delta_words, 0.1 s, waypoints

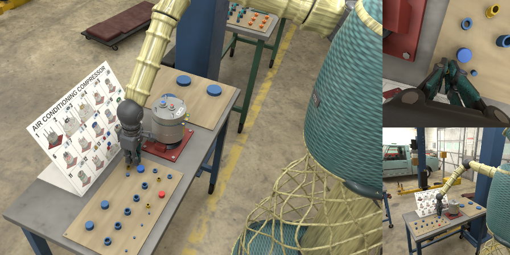R -151 972 826, -1 100 -1, -33 -1 -94, 6. Camera 991, 5 69 72, 100 -7 0

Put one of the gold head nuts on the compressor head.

R up 30 cw 1 close 6
